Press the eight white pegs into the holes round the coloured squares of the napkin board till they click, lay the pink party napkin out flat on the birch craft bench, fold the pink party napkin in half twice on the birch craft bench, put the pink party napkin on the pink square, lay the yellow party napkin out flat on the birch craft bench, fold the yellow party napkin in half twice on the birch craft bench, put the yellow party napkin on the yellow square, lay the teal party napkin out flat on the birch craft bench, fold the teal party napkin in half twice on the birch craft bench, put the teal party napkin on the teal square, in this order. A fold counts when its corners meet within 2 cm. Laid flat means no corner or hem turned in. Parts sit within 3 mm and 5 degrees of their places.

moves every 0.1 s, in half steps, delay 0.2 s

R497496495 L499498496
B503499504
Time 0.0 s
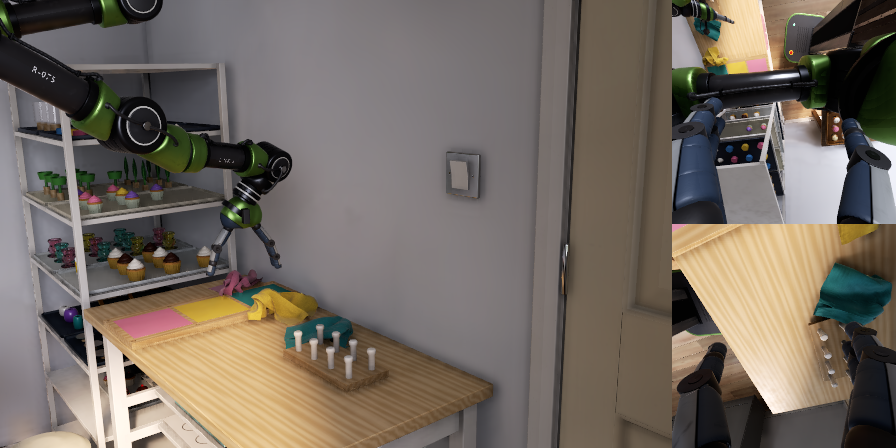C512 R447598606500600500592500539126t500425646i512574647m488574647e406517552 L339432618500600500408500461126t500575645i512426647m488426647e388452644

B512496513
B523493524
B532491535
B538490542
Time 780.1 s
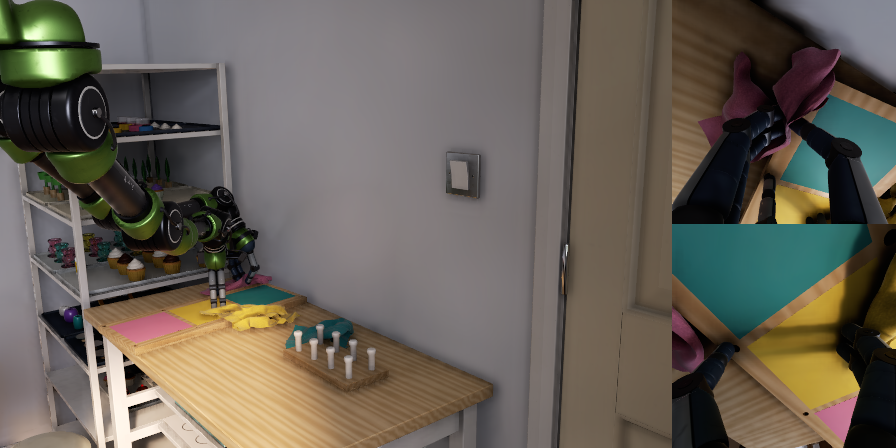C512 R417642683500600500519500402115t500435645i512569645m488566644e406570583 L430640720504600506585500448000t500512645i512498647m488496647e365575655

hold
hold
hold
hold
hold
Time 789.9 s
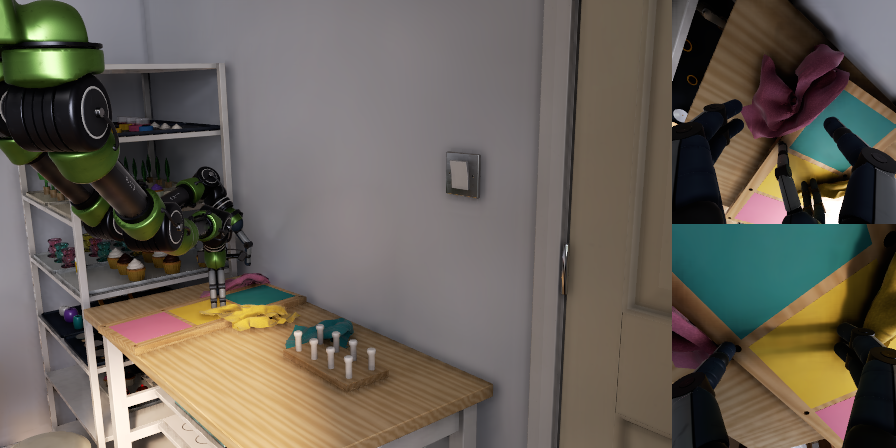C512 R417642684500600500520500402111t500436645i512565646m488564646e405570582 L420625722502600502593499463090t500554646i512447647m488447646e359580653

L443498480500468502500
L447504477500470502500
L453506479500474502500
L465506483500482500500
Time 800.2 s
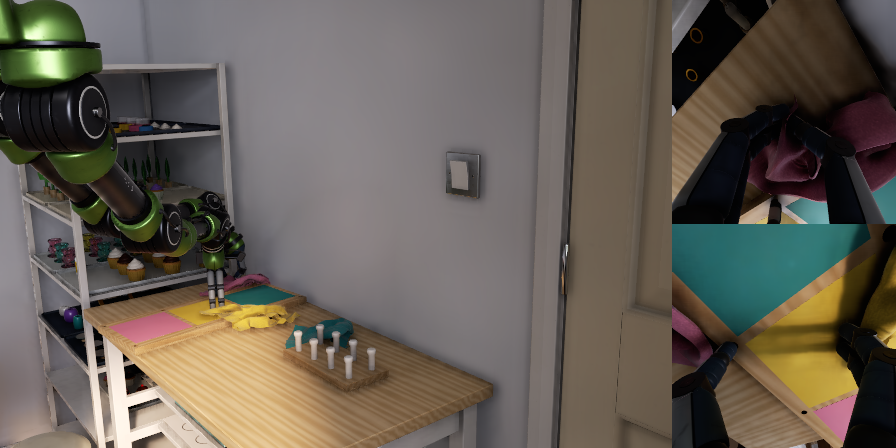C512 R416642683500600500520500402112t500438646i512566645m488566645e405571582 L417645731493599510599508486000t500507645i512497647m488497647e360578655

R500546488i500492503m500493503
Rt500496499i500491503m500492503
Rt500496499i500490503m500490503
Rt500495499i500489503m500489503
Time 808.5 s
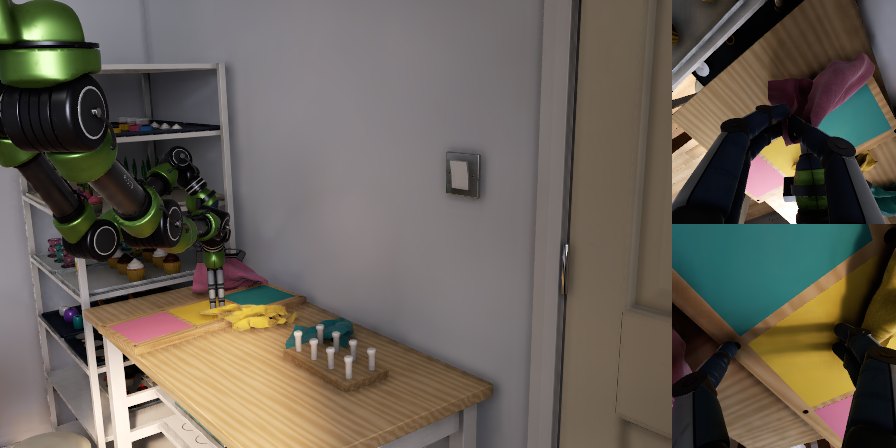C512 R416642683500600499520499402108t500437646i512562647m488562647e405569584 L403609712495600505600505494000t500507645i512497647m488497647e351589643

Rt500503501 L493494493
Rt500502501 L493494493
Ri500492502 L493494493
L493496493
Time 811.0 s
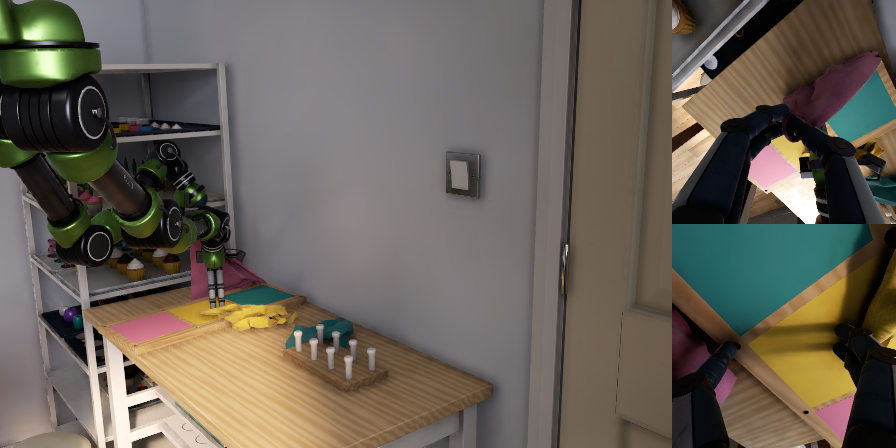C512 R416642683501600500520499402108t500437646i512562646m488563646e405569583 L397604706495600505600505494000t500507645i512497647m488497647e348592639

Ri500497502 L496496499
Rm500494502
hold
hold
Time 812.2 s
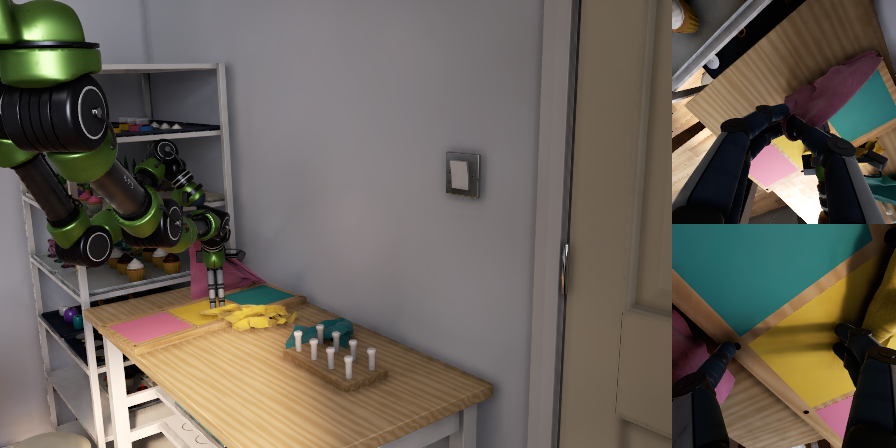C512 R416642683501600499520499402110t500436646i512562647m488563647e405569584 L396603706495600505600505494000t500507645i512497647m488497647e347592639

Rt500498500 L496498497
hold
hold
hold
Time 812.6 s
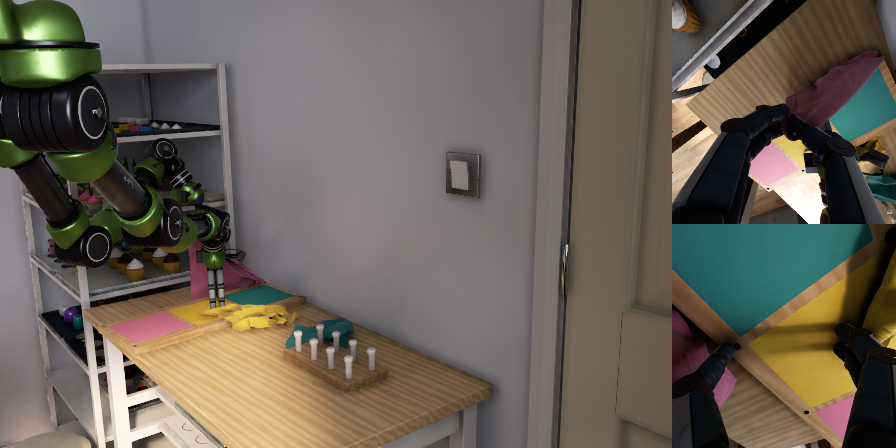C512 R416642684501600499520499402110t500436645i512562646m488563646e405568584 L395603705495600505600505494000t500507645i512497647m488497647e347593639

Ri500499501 L498496500
L498496498
L496494497
L495494497
L495494497
Rt500499501 L495494497
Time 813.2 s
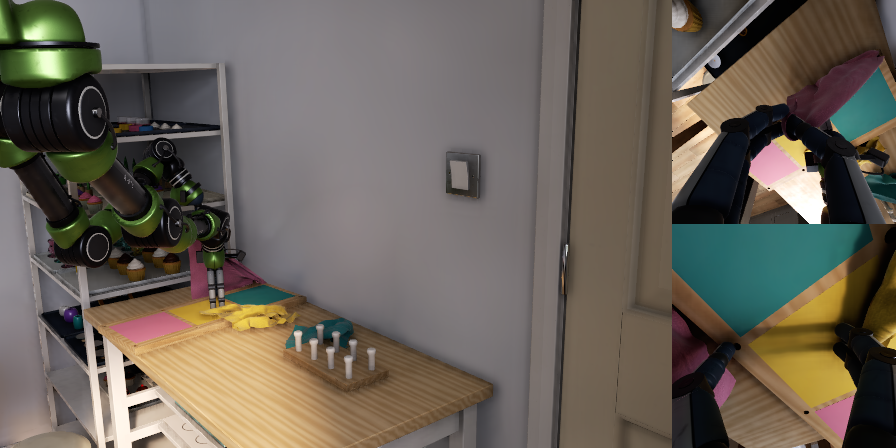C512 R416642684501600499520499402110t500436645i512563646m488563646e405568584 L395602705495600505600505495000t500507645i512497647m488497647e347593639

Ri500500502
hold
hold
hold
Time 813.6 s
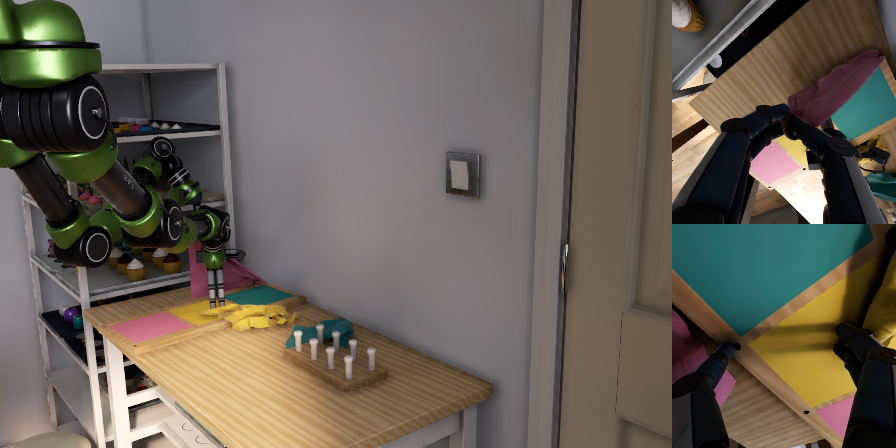C512 R416642684500600499520499402110t500436646i512563646m488563646e405569584 L394602705495600505600505495000t500507645i512497647m488497647e347593639

Ri500499501
hold
hold
Rt500498499m500493502
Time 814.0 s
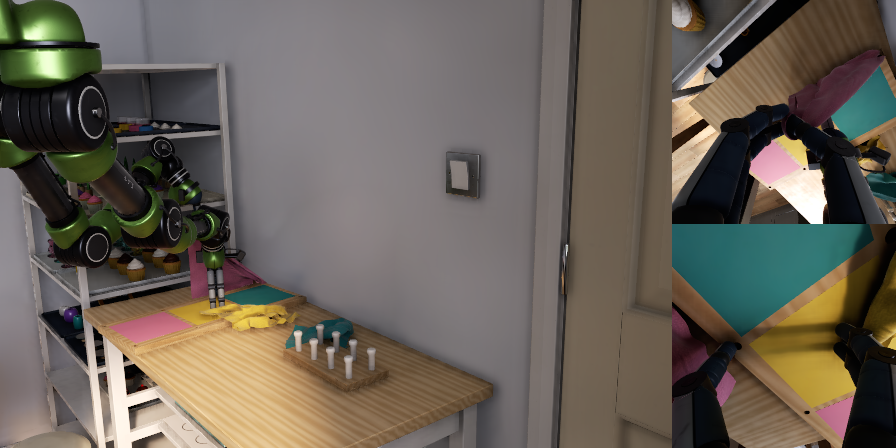C512 R416642684501600500520500402110t500436646i512563647m488564647e405569584 L394602705495600505600505495000t500507645i512497647m488497647e347593639

hold
L498498500
L496496497
L495496497
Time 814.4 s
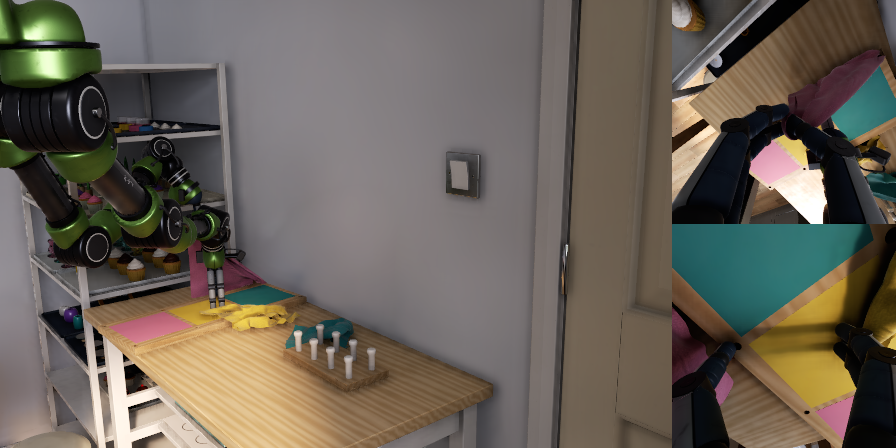C512 R416642684501600499520499402110t500436646i512563647m488563647e405569584 L394602705495600505600505495000t500507645i512497647m488497647e347593639

Rt500498500 L495494497
L495494497
L493494496
hold
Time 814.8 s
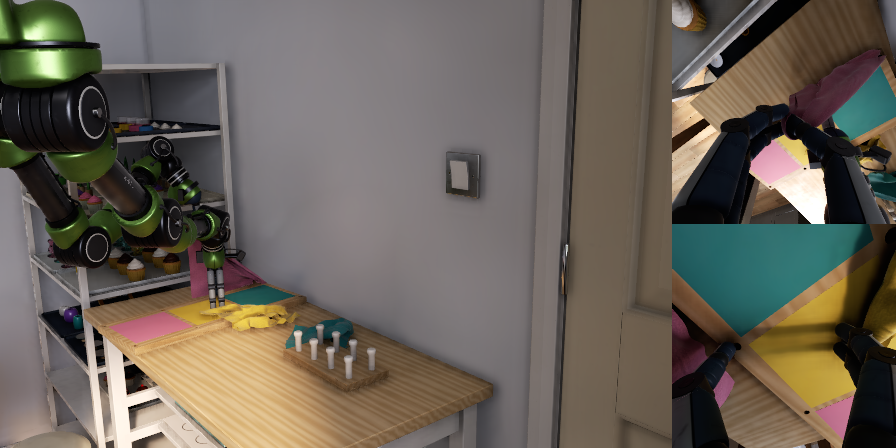C512 R416642684501600499520499402110t500436645i512563647m488563647e405568584 L393601704495600505600505495000t500507645i512497647m488497647e346593639

hold
hold
hold
hold
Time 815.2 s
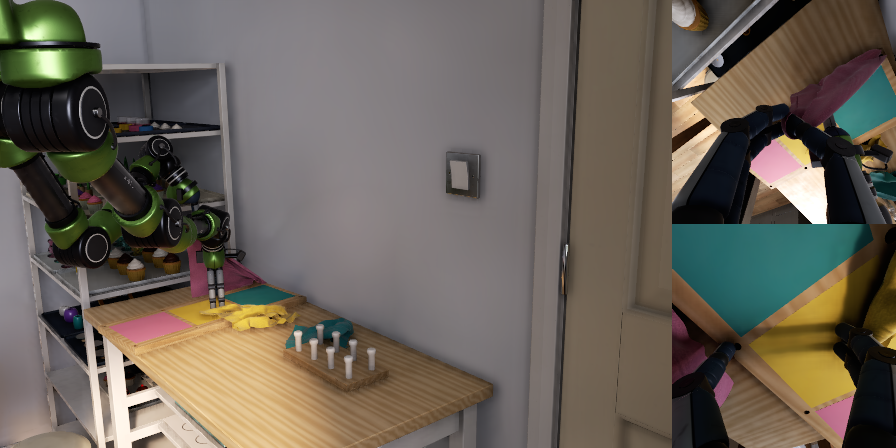C512 R416642684501600499520499402110t500436645i512563647m488563647e405568584 L393601704495600505600505495000t500508645i512497647m488497647e346593639

L496496497
Rm500493501 L495494497
L493494496
L493494496
L495494497
Ri500500501m500492502 L495492497
hold
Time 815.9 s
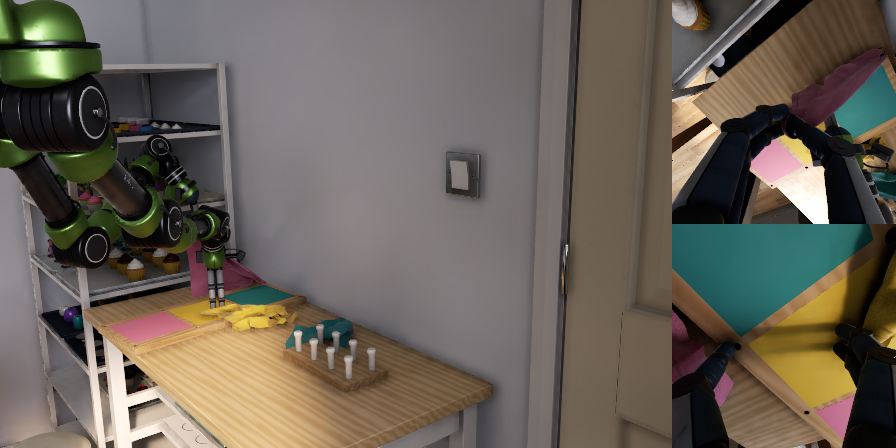C512 R416642684501600499520499402110t500436645i512563647m488563646e405569584 L392601704495600505600505495000t500508645i512497647m488497647e346593639

L496494497
hold
L496496497498502498500
hold
hold
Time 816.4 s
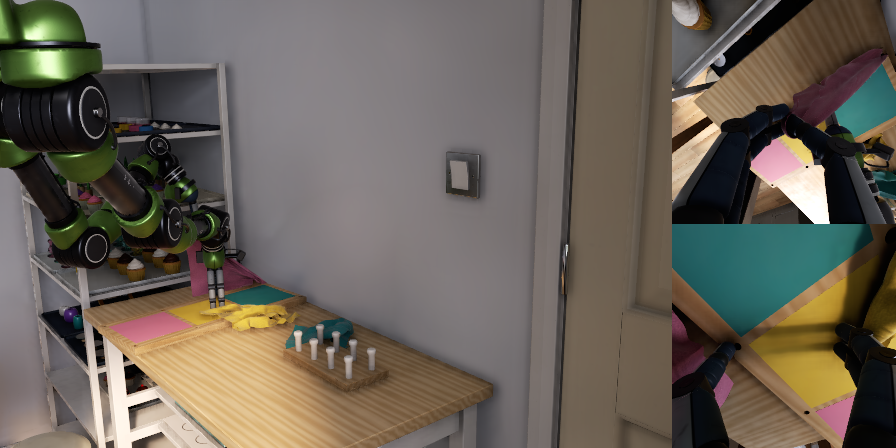C512 R416642684501600499520499402111t500436645i512563646m488563646e405569584 L392600704495600505600505495000t500508645i512497647m488497647e346593638

Lm500527484
hold
L496494497
Rt500499501 L495492497
L493490496
L491490496
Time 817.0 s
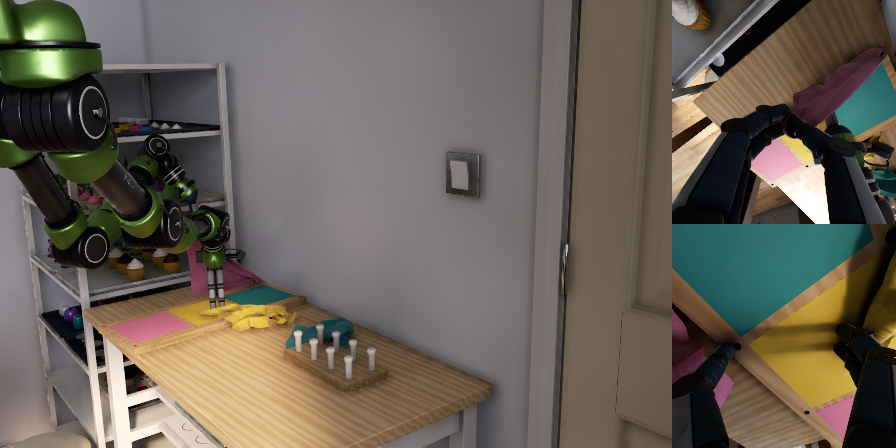C512 R416642684501600499520499402111t500436645i512563646m488563646e405569584 L391600704496600505600505494000t500508645i512497647m488497647e346593638

Rt500499500 L491490496
Rm500491503
hold
L495494495
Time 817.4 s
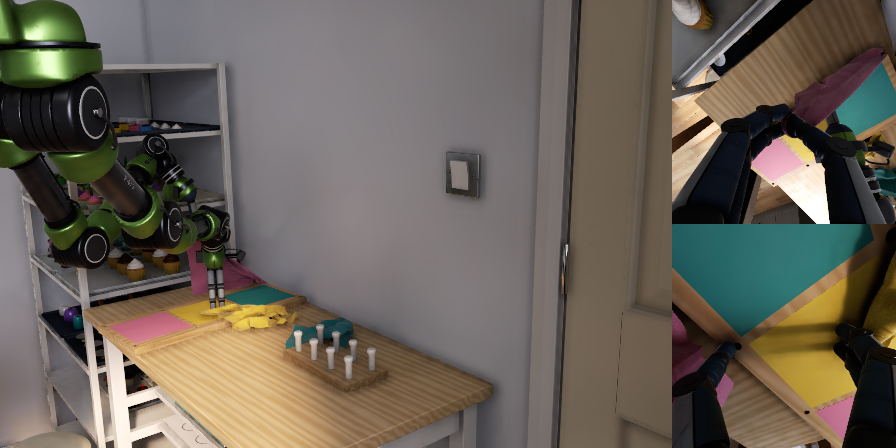C512 R416642684501600500520500402110t500436646i512563646m488564646e405569583 L391599703496600505600505495000t500508645i512497647m488498647e345593638

hold
hold
Rm500490502 L496494497
Rt500499499
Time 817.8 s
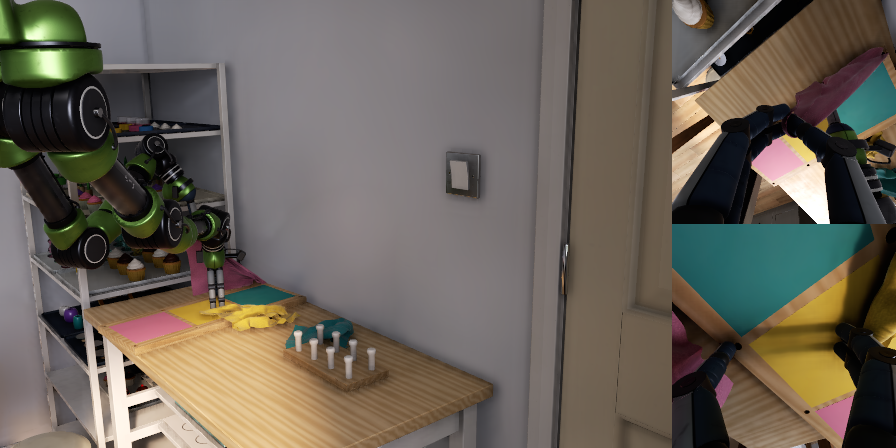C512 R416642684500600499520499402110t500436646i512563647m488564647e405569583 L390599703496600505600505495000t500508645i512498647m488498647e345593638

hold
hold
Rt500499500i500499501 L495492497
L493490496
L493490496
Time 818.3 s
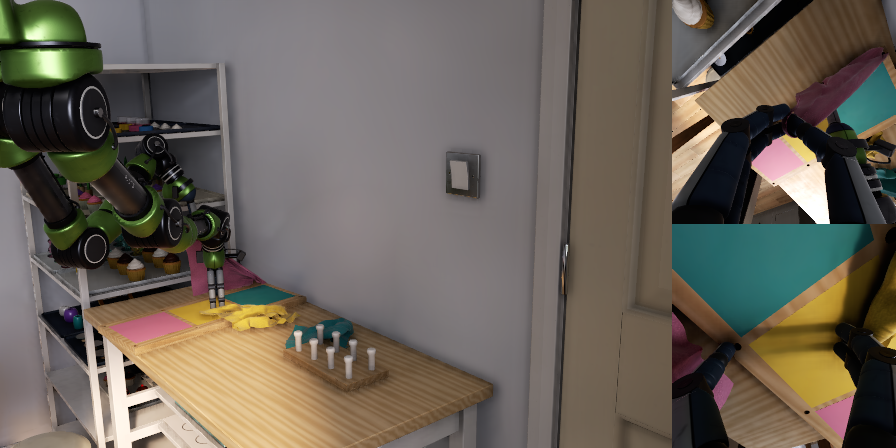C512 R416642684501600499520499402111t500436645i512563647m488563647e405569584 L390599703496600505600505495000t500508645i512498647m488498647e345593638

Rt500499501m500490502 L493490495
L491490494
L491490494
hold
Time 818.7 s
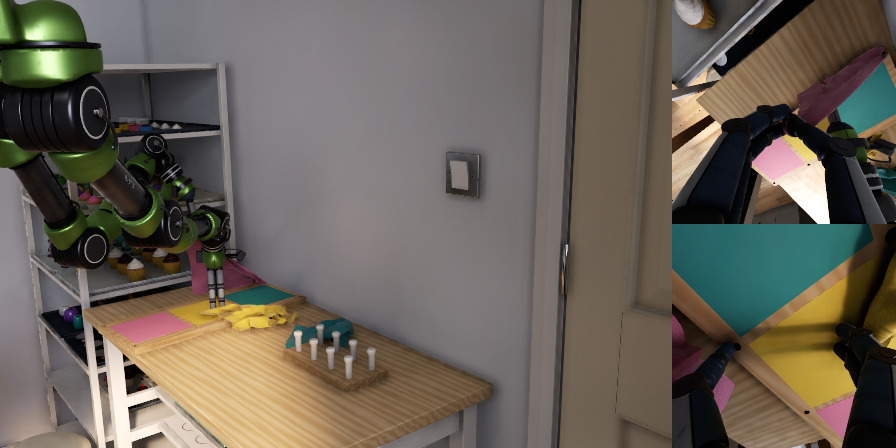C512 R416642684500600499520499402111t500435645i512563647m488563647e405569584 L390599703495600505600505495000t500509645i512498647m488498646e345593638

hold
Rt500500501
hold
hold
hold
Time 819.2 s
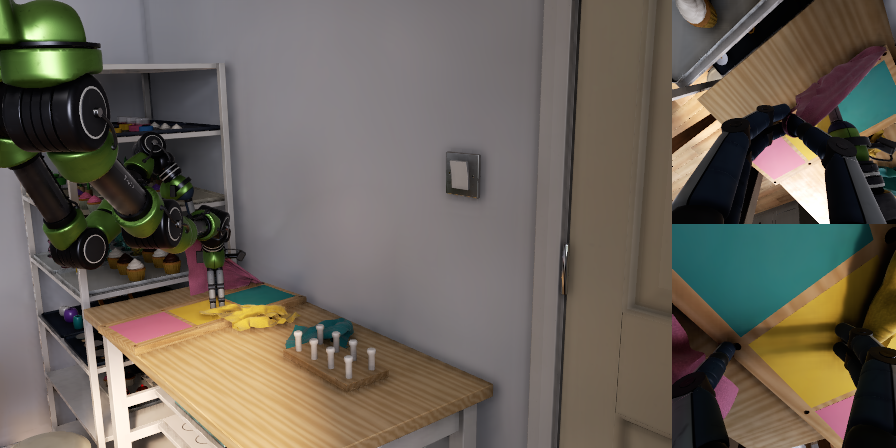C512 R416642684500600499520499402111t500435646i512563647m488563646e405569583 L389598702496600505600505495000t500509645i512498647m488498646e345593638

hold
Rt500500499
L496494499
Rt500501499 L493492496
Ri500500501
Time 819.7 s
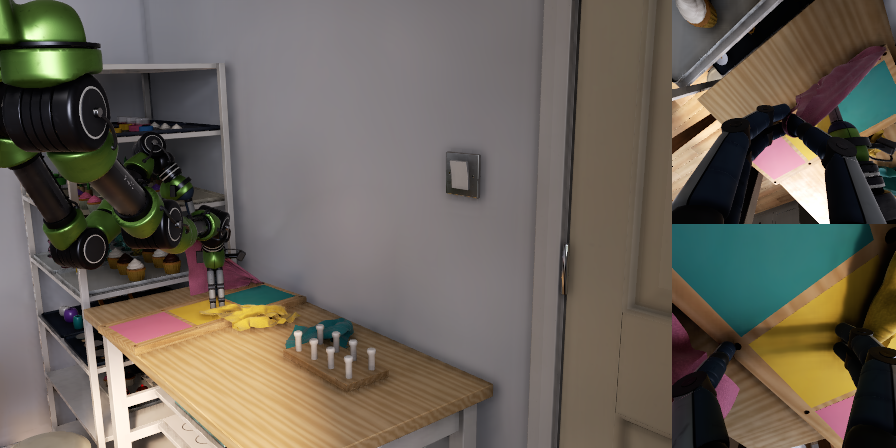C512 R416642684501600499520499402111t500435646i512563646m488563646e405569583 L389598702496600505600505495000t500509645i512498647m488498646e345593638

L491490494
Rt500501501m500489503 L491490494
Ri500499501 L491490494
L491490496
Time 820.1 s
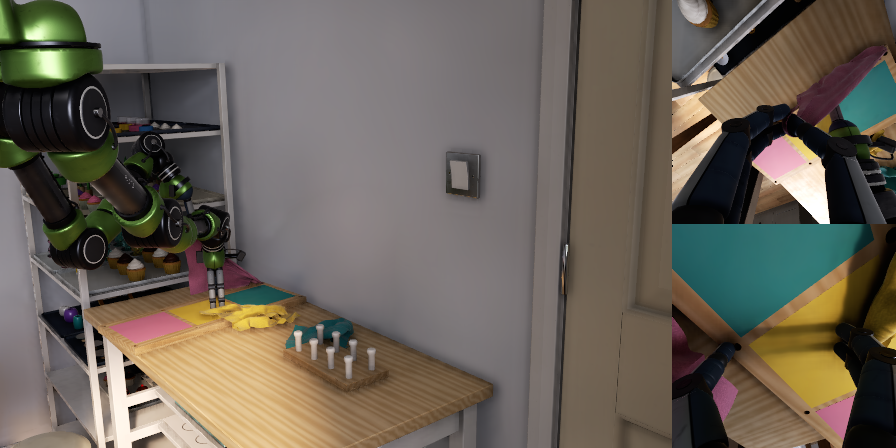C512 R416642684501600499520499402111t500436644i512563646m488564646e405568584 L388598702496600505600505495000t500509645i512498647m488498646e345594638

hold
hold
Rt500501502
Rm500488503
hold
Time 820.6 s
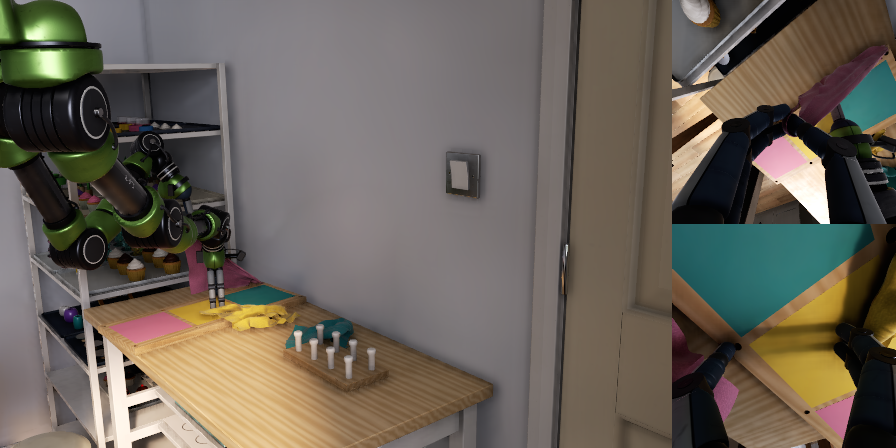C512 R416642684500600499520499402111t500436645i512563646m488564646e405569584 L388598702495600505600505495000t500509645i512498647m488498646e344594638

hold
L495492497
Rt500501500
L493490495
L491490494
Ri500498501m500487502 L491490496
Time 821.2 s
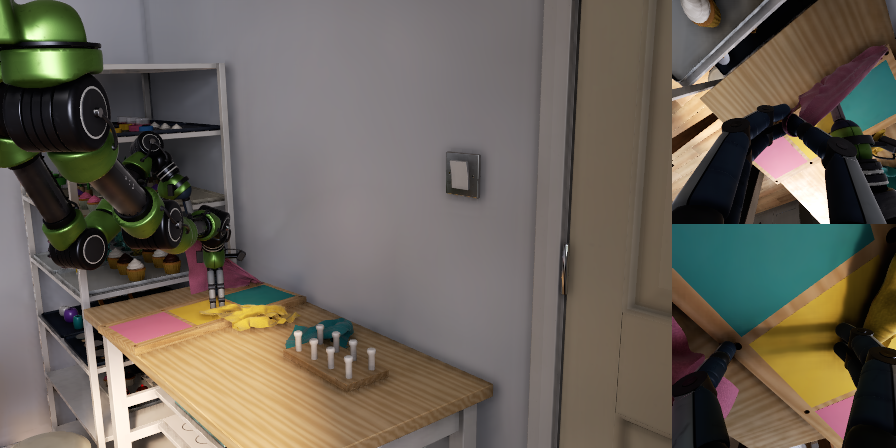C512 R416642684500600500520500402111t500436646i512563646m488564647e405569583 L388598702495600505600505495000t500509645i512498647m488499646e344594638

L498496500
Ri500499501
R499548484 L502500500
hold
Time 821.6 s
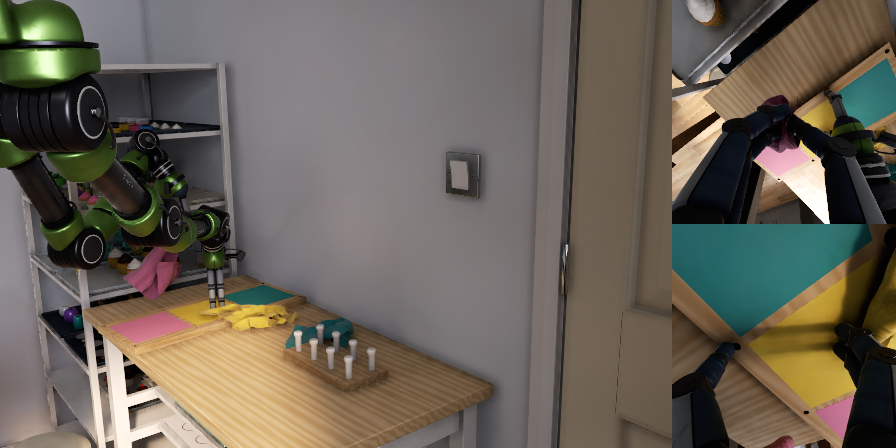C512 R416642683501600499520499402111t500435645i512562647m488563646e405568584 L386596701496600505600504494000t500508645i512498646m488498647e344594638

hold
Rt500503501i500500501
Rm500489503
hold
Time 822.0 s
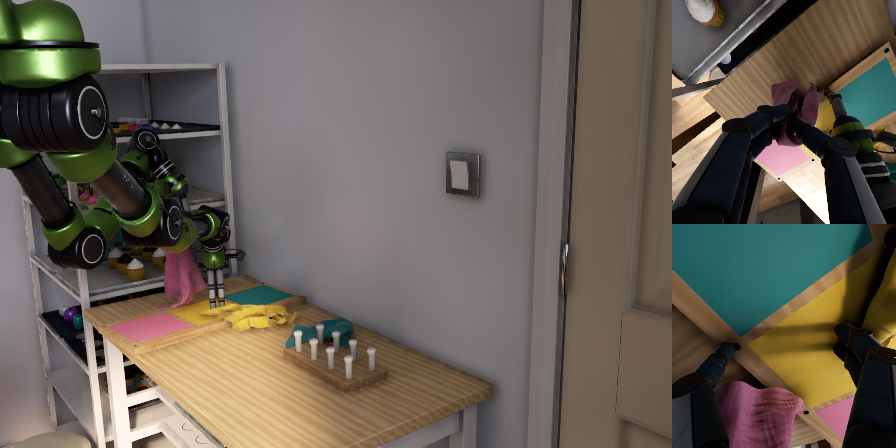C512 R416642683501600499520499402111t500435645i512562646m488563646e405568584 L386596701496600505600504494000t500508645i512498646m488498647e344594638

hold
Rt500503501 L505504503
Rm500488503 L507506505
hold
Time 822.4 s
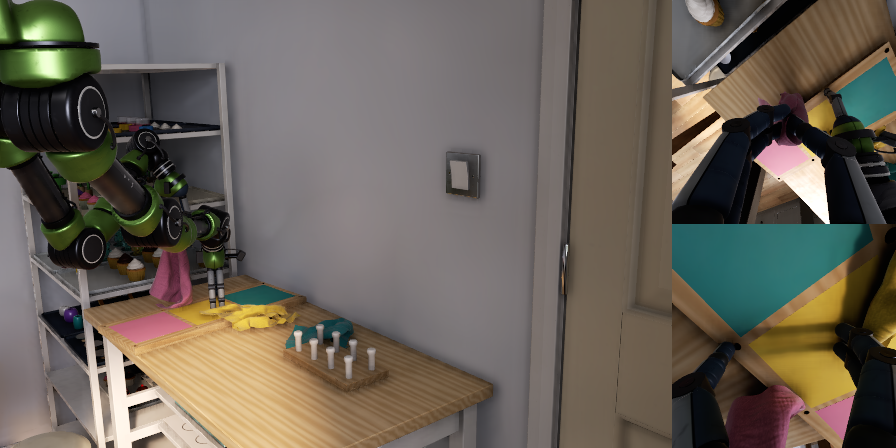C512 R416642684501600499520499402111t500435645i512563647m488563646e405568584 L386596701496600505600504494000t500508645i512498646m488498647e344594638

Rt500504501i500500501
hold
hold
hold
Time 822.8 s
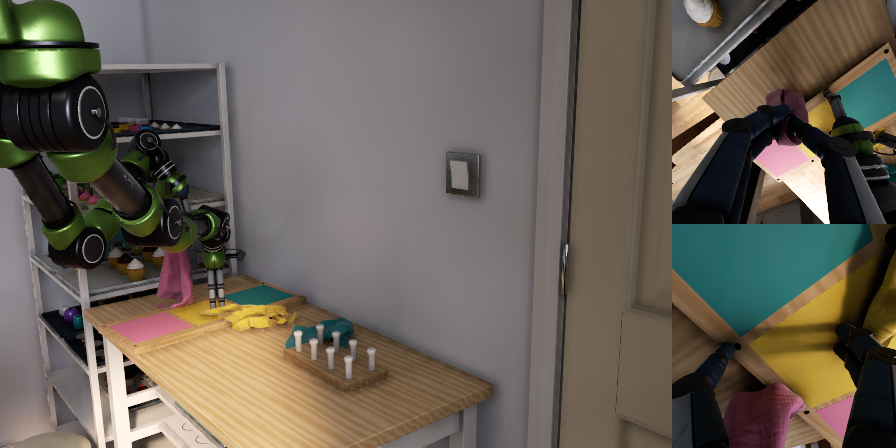C512 R416642684501600499520499402111t500435645i512563647m488563646e405568584 L386596702496600505600504494000t500508645i512498646m488498647e344593639

hold
hold
hold
hold
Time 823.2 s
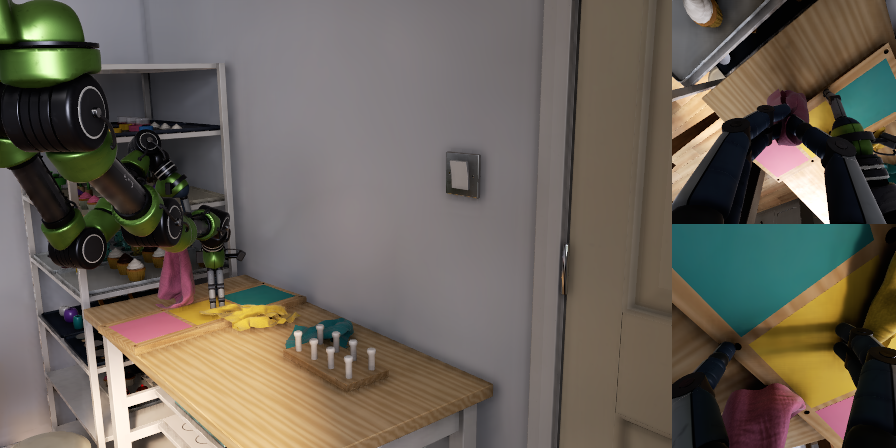C512 R416642684501600499520499402111t500436645i512563647m488563647e405568584 L386596702496600505600504494000t500508645i512498646m488498647e344593639

Rm500487503
hold
Rt500504501
Ri500499501
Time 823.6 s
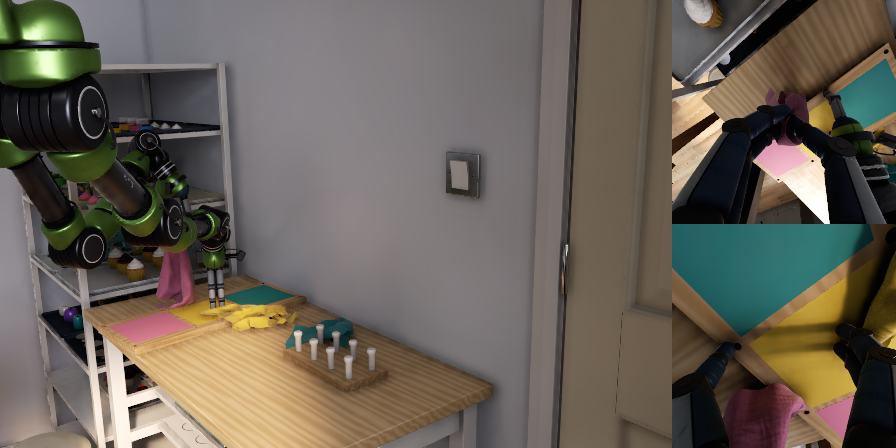C512 R416642684501600499520499402111t500436645i512563647m488563647e405568584 L386596702496600505600504494000t500508645i512498646m488498647e344593639

hold
hold
hold
hold
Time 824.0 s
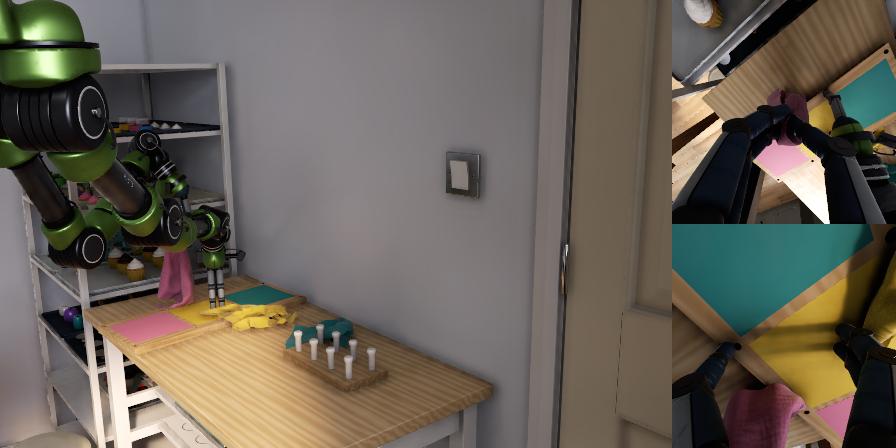C512 R416642684501600499520499402111t500436645i512563647m488563647e405568584 L386596702496600505600504494000t500508645i512498646m488498647e344593639

hold
hold
Rm500486503
Rt500505502
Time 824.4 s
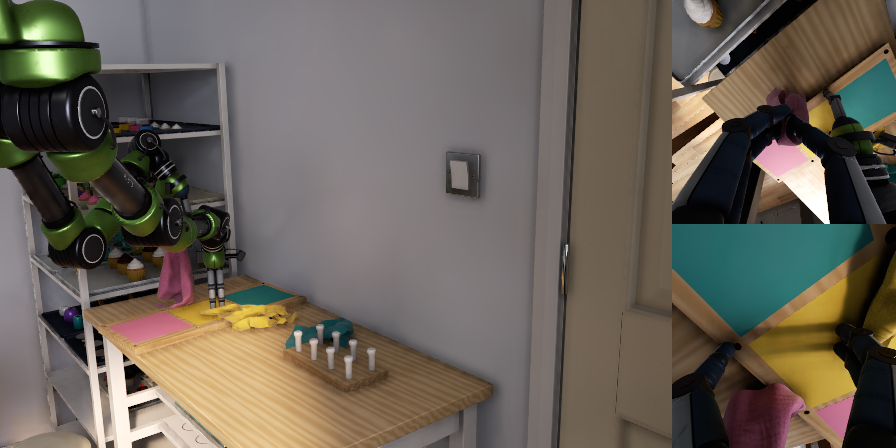C512 R416642684501600499520499402111t500436645i512563647m488563647e405568584 L386596702496600505600504494000t500508645i512498646m488498647e344593639

hold
hold
hold
hold
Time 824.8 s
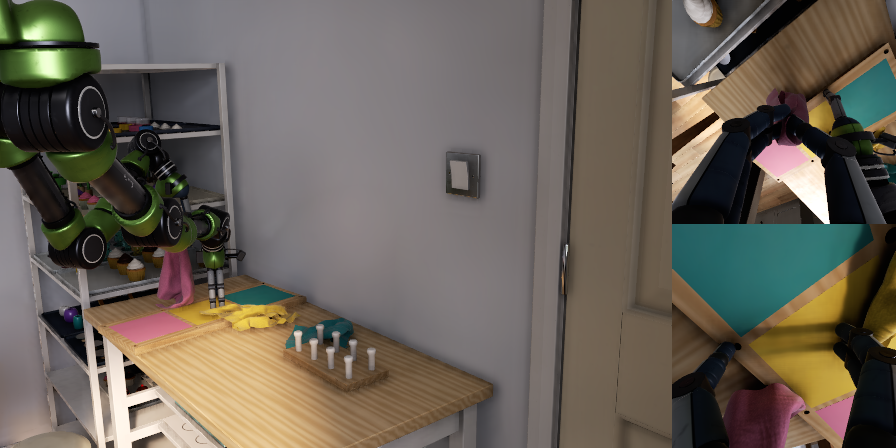C512 R416642684501600499520499402111t500436646i512563647m488563647e405568584 L386596702496600505600504494000t500508645i512498646m488498647e344593639

hold
L495512503502498502500
L486524507502496502500
L475540511502494502500
L467550514504492501500
L464556509504492501500
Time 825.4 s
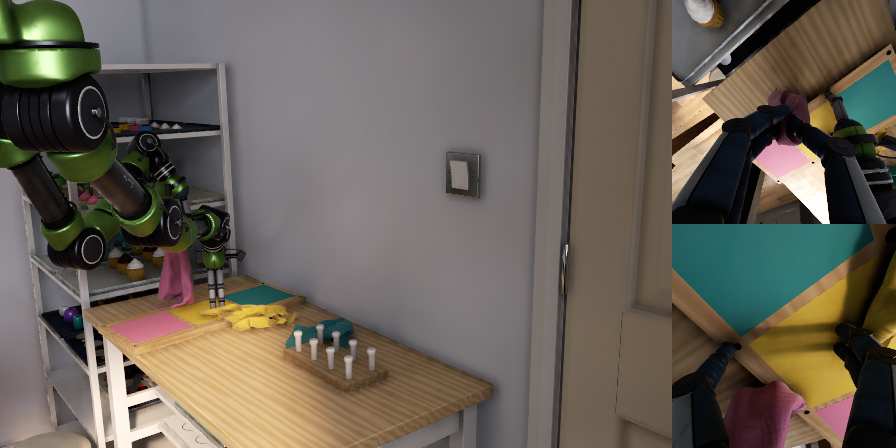C512 R416642684501600499520499402111t500436646i512563647m488563647e405568584 L385598702495600505600505495000t500508645i512498646m488498647e343594638

L462558505504492501500
L464560495502490500500
L464560489502490500500
Rt500506501 L467558483500490500500
